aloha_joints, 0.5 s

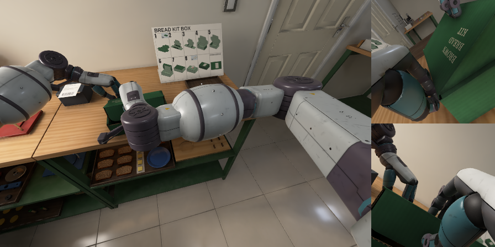R joints 106 29 -89 129 -1 -94 88, 693 74 978, 63 7 -78, 77 8 63, 34, tips 22 31 153, 30 85 154, 6 86 154. L joints 100 40 -63 69 121 -73 -70, 845 172 901, 1 -29 -96, -1 96 -29, 0, tips 21 -54 152, 30 -65 154, 7 -63 153. Torso joints 374. Base. Camera 232 -18 1323, 67 -16 -73, -23 -97 0
[1.748, 0.706, -1.106, 1.210, 2.103, -1.281, -1.230, 0.00, 0.021, -0.054, 0.152, 0.030, -0.065, 0.154, 0.007, -0.063, 0.153, 1.856, 0.509, -1.556, 2.250, -0.012, -1.635, 1.533, 0.29, 0.022, 0.031, 0.153, 0.030, 0.085, 0.154, 0.006, 0.086, 0.154, 0.374, 0.000, 0.000, 0.000]

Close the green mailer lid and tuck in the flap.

[1.748, 0.707, -1.107, 1.212, 2.103, -1.281, -1.231, 0.00, 0.025, -0.078, 0.141, 0.029, -0.047, 0.146, 0.006, -0.058, 0.150, 1.865, 0.505, -1.508, 2.234, 0.174, -1.635, 1.503, 0.18, 0.021, 0.034, 0.152, 0.030, 0.084, 0.154, 0.006, 0.086, 0.153, 0.373, 0.000, 0.000, 0.000]
